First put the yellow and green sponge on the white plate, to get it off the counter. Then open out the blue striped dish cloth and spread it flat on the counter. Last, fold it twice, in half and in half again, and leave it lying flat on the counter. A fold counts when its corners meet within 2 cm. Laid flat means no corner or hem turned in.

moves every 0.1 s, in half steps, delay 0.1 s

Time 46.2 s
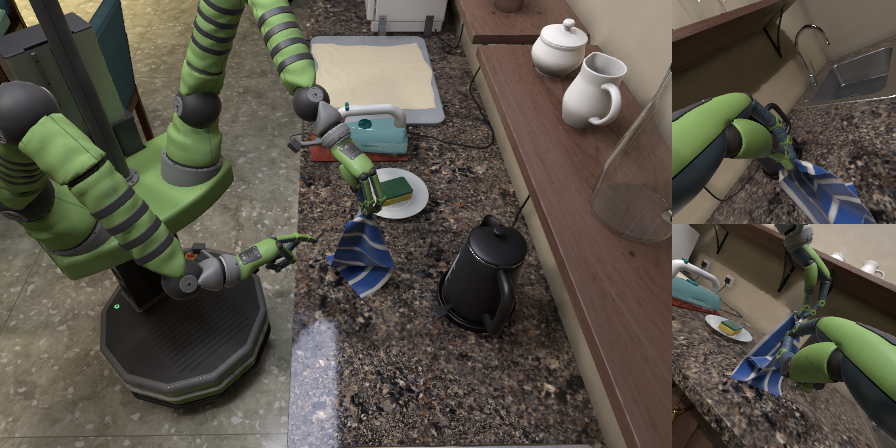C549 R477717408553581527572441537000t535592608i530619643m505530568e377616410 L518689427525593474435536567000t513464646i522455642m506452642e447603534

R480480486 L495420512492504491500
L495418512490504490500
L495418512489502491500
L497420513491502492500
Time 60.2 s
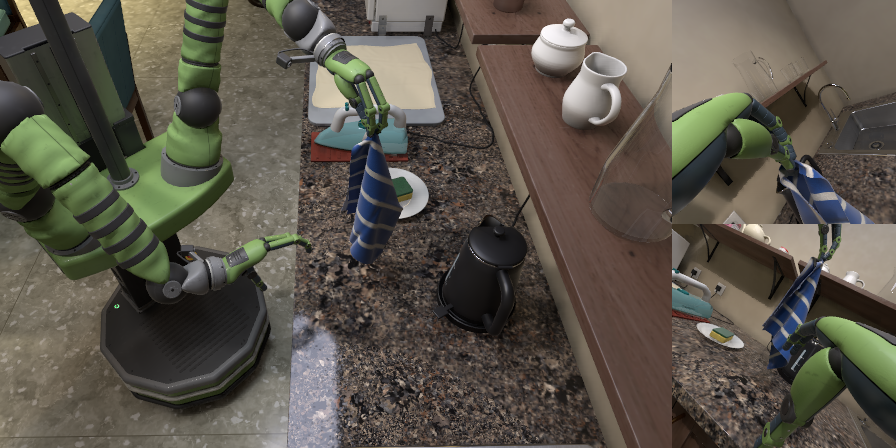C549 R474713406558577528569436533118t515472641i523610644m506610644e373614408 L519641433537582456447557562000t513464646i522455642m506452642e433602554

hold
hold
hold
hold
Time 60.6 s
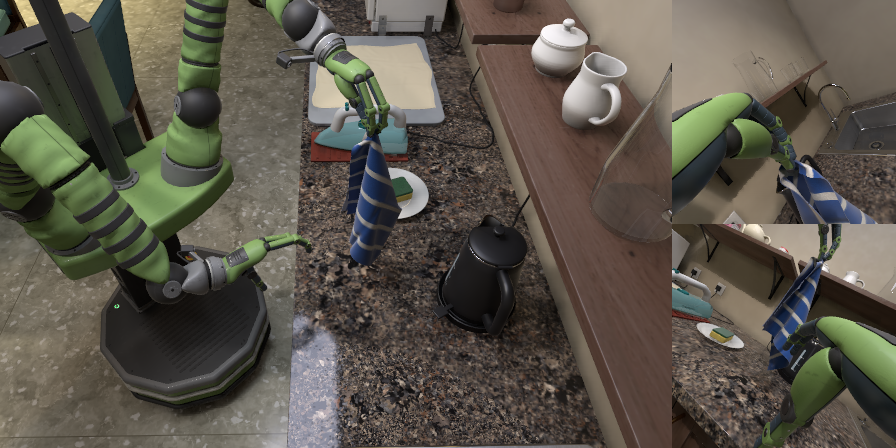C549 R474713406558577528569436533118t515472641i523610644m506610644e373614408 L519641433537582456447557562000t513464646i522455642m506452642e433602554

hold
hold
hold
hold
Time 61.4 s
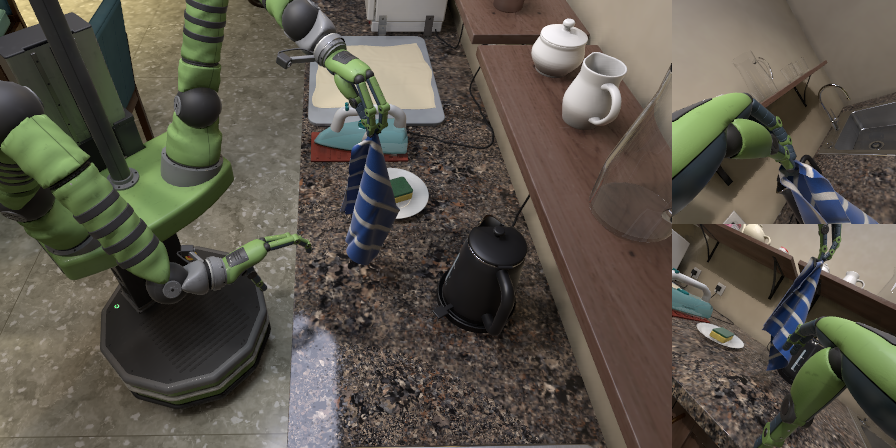C549 R474713406558577528569436533118t515472641i523610644m506610644e373614408 L519641433537582456447557562000t513464646i522455642m506452642e433602554

hold
hold
hold
hold
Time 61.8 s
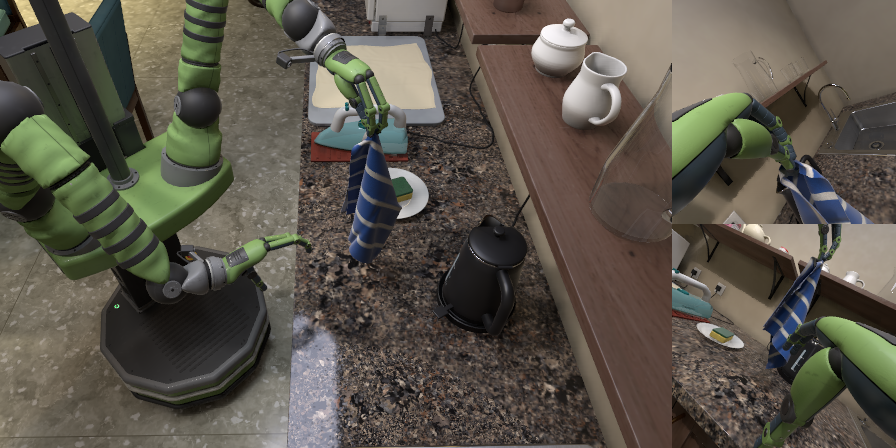C549 R474713406558577528569436533118t515472641i523610644m506610644e373614408 L519641433537582456447557562000t513464646i522455642m506452642e433602554

hold
hold
hold
hold
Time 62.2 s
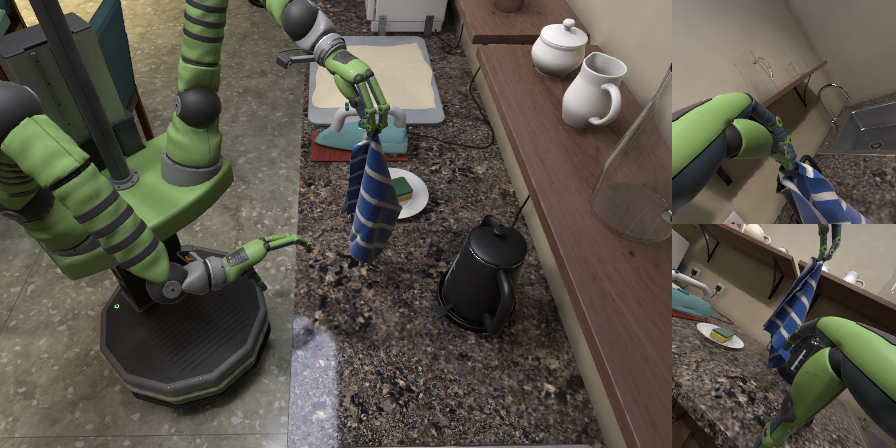C549 R474713406558577528569436533118t515472641i523610644m506610644e373614408 L519641433537582456447557562000t513464646i522455642m506452642e433602554

hold
hold
hold
hold
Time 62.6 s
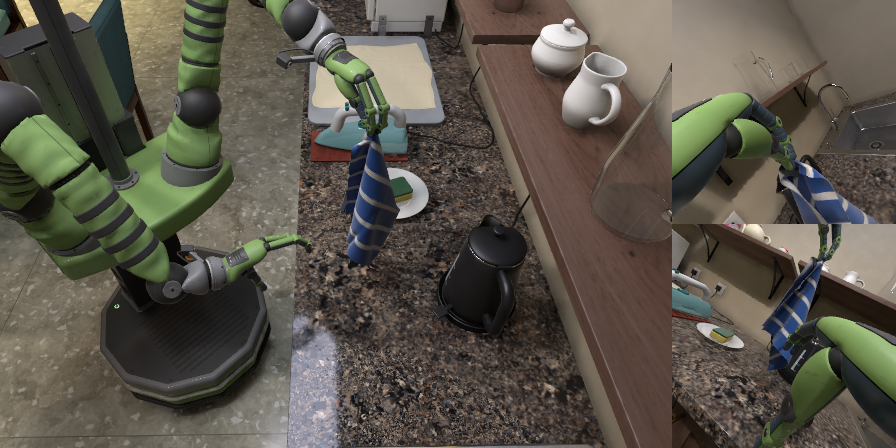C549 R474713406558577528569436533118t515472641i523610644m506610644e373614408 L519641433537582456447557562000t513464646i522455642m506452642e433602554

hold
hold
hold
hold
hold
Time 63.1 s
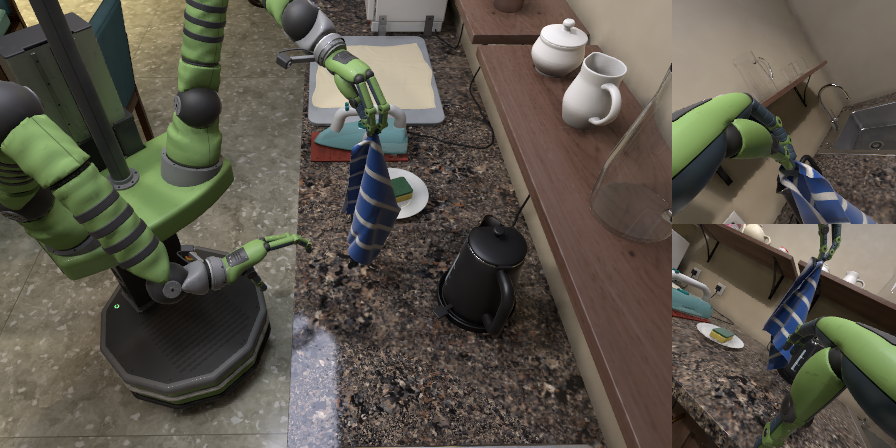C549 R474713406558577528569436533118t515472641i523610644m506610644e373614408 L519641433537582456447557562000t513464646i522455642m506452642e433602554

hold
hold
hold
hold
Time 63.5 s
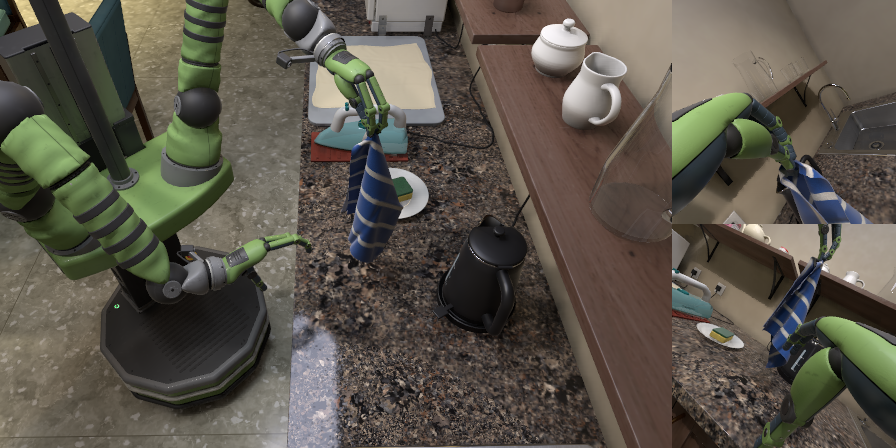C549 R474713406558577528569436533118t515472641i523610644m506610644e373614408 L519641433537582456447557562000t513464646i522455642m506452642e433602554

hold
hold
hold
hold
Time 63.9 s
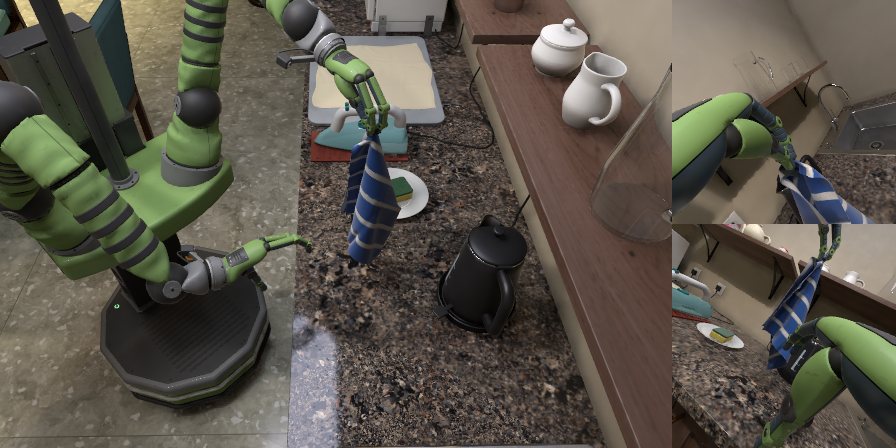C549 R474713406558577528569436533118t515472641i523610644m506610644e373614408 L519641433537582456447557562000t513464646i522455642m506452642e433602554

hold
hold
hold
hold
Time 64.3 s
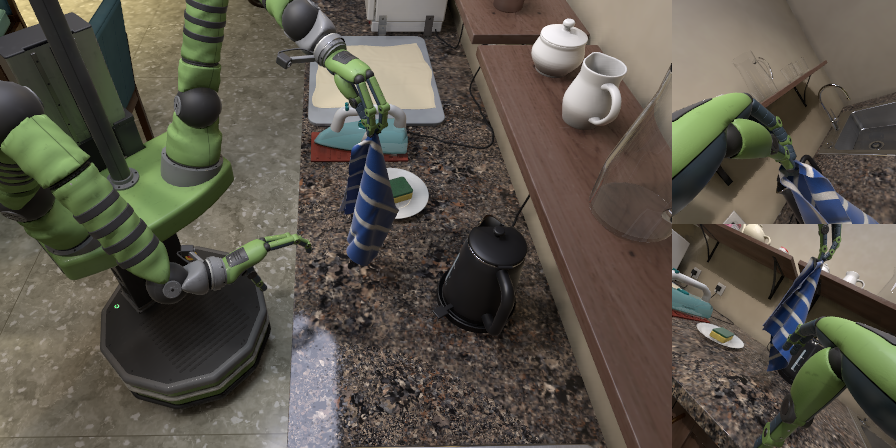C549 R474713406558577528569436533118t515472641i523610644m506610644e373614408 L519641433537582456447557562000t513464646i522455642m506452642e433602554

hold
hold
hold
hold
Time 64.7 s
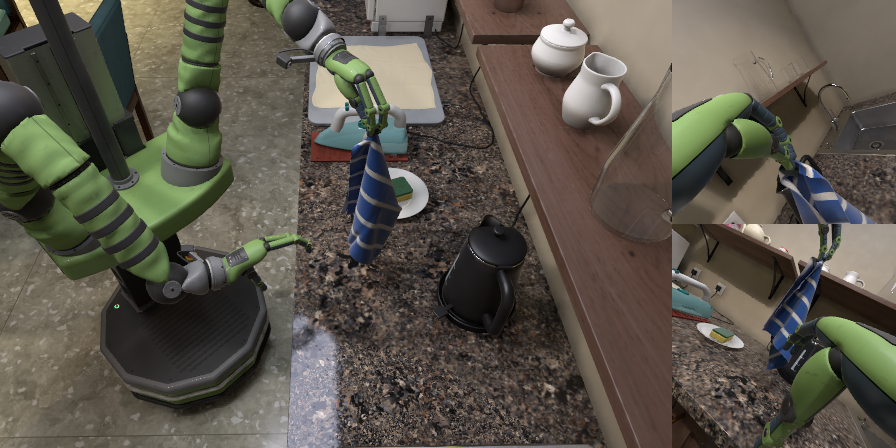C549 R474713406558577528569436533118t515472641i523610644m506610644e373614408 L519641433537582456447557562000t513464646i522455642m506452642e433602554

hold
hold
hold
hold
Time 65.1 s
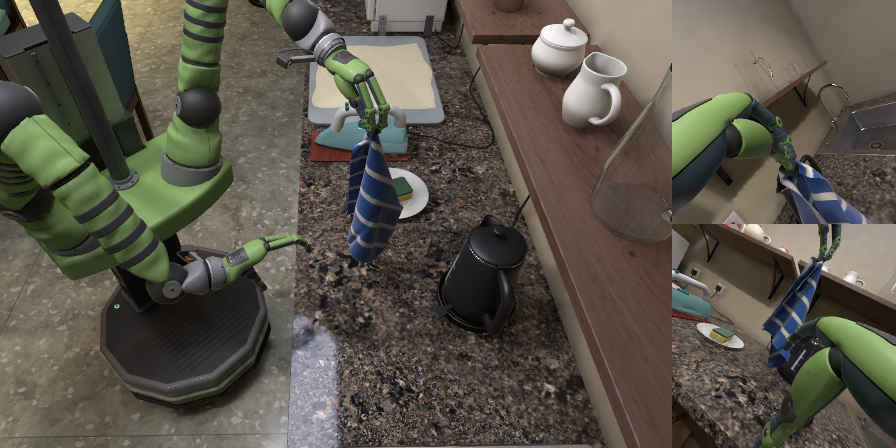C549 R474713406558577528569436533118t515472641i523610644m506610644e373614408 L519641433537582456447557562000t513464646i522455642m506452642e433602554

hold
hold
hold
hold
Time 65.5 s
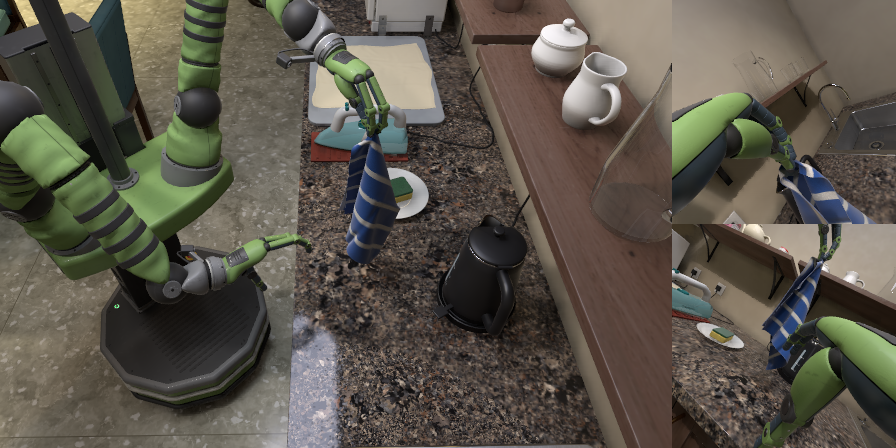C549 R474713406558577528569436533118t515472641i523610644m506610644e373614408 L519641433537582456447557562000t513464646i522455642m506452642e433602554

hold
hold
hold
hold
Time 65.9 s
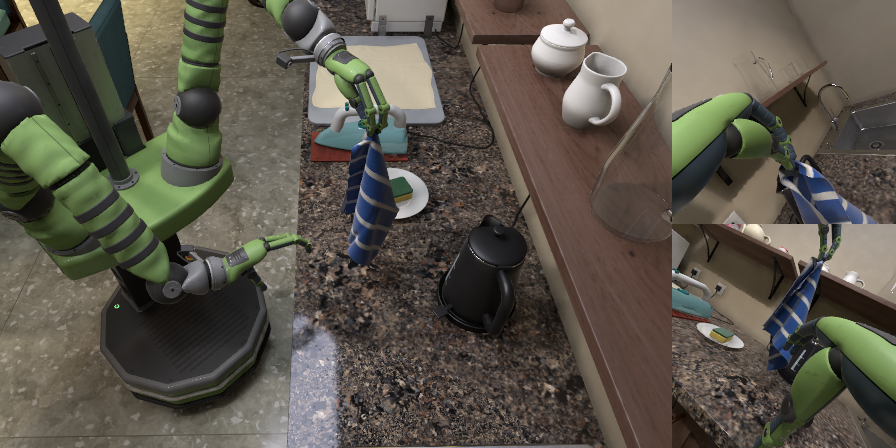C549 R474713406558577528569436533118t515472641i523610644m506610644e373614408 L519641433537582456447557562000t513464646i522455642m506452642e433602554

hold
hold
hold
hold
